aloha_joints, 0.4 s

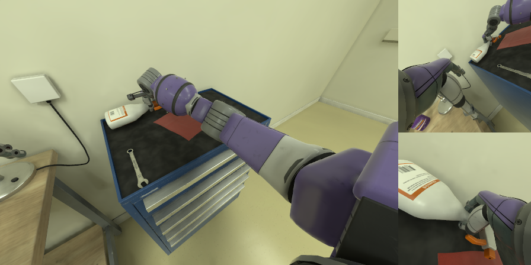R joints 96 18 -50 52 28 -61 28, 767 -185 37, 19 -9 -98, 98 -4 19, 5, tips 18 36 122, 24 59 124, 9 54 123, -10 44 55. L joints 126 73 -83 140 64 -65 56, 450 170 157, 25 -8 -97, -92 30 -26, 96, tips 15 13 123, 24 -104 125, 7 -106 125, -10 -40 66. Torso joints 439. Camera 153 -49 371, 63 -44 -65, -57 -82 0
[2.196, 1.283, -1.453, 2.440, 1.115, -1.141, 0.973, 1.00, 0.015, 0.013, 0.123, 0.024, -0.104, 0.125, 0.007, -0.106, 0.125, -0.010, -0.040, 0.066, 1.677, 0.312, -0.875, 0.902, 0.493, -1.071, 0.489, 0.05, 0.018, 0.036, 0.122, 0.024, 0.059, 0.124, 0.009, 0.054, 0.123, -0.010, 0.044, 0.055, 0.439]

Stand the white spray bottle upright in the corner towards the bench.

[2.196, 1.284, -1.453, 2.441, 1.114, -1.142, 0.973, 1.00, 0.015, 0.012, 0.123, 0.024, -0.106, 0.124, 0.007, -0.106, 0.125, -0.010, -0.040, 0.066, 1.710, 0.332, -0.942, 1.033, 0.359, -1.166, 0.506, 0.00, 0.017, 0.067, 0.107, 0.021, 0.041, 0.117, 0.005, 0.041, 0.115, -0.010, 0.043, 0.055, 0.439]
